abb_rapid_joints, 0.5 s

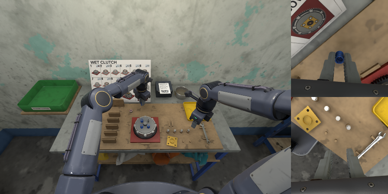R joints 16 16 18 111 -30 57 -27, 408 -256 164, 0 0 -100, 70 -71 0, 25. L joints -10 76 23 41 -43 76 -13, 643 14 59, 0 0 -100, -71 -70 0, 15. Torso joints 588. Base. Camera 55 -2 723, 69 -1 -72, -1 -100 0
T_ROB_R: MoveAbsJ [16.1,16.4,17.7,110.6,-29.9,57.5,-26.5], vmax, fine, tool0;
T_ROB_R: g_MoveTo 24.6;
T_ROB_L: MoveAbsJ [-10.1,75.8,23.4,40.8,-43.4,76.4,-13.1], vmax, fine, tool0;
T_ROB_L: g_MoveTo 14.8;
Set_torso [587.5];
Set_base [0.0,0.0,0.0];

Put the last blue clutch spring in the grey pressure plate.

T_ROB_R: MoveAbsJ [16.1,16.5,17.7,110.6,-30.0,57.4,-26.5], vmax, fine, tool0;
T_ROB_L: MoveAbsJ [-12.0,56.8,25.9,75.5,-42.5,68.5,5.7], vmax, fine, tool0;
T_ROB_L: g_MoveTo 8.9;
Set_base [0.0,0.2,0.0];
